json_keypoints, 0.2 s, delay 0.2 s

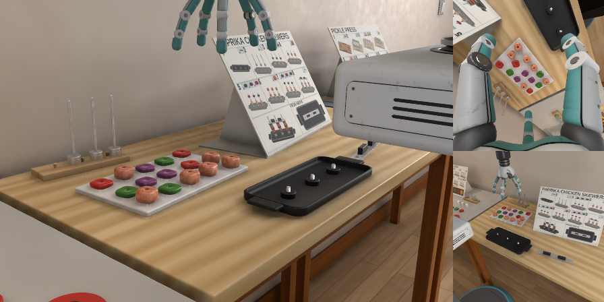R 518 -36 270, 0 0 -100, 0 100 0, 158, tips 0 -90 147, 85 -28 147, 53 73 147, -53 73 147, -85 -28 147. Base. Camera -70 669 334, 61 -74 -29, -77 -64 0
{"arm": {"points": [518.4, -36.0, 390.3, 518.1, -125.3, 270.4, 518.0, 52.8, 270.1], "thumb": [0.0, -89.8, 146.7], "index": [85.5, -27.9, 146.7], "middle": [52.9, 72.7, 146.7], "ring": [-52.9, 72.7, 146.7], "little": [-85.5, -27.9, 146.7]}, "base": [0.0, 0.0, 0.000]}

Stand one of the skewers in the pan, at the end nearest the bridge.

{"arm": {"points": [529.1, -33.7, 386.2, 528.4, -122.2, 266.4, 529.2, 54.3, 266.1], "thumb": [0.0, -84.8, 146.7], "index": [80.5, -26.4, 146.7], "middle": [49.9, 68.2, 146.7], "ring": [-49.9, 68.2, 146.7], "little": [-80.5, -26.4, 146.7]}, "base": [0.1, 0.2, 0.000]}
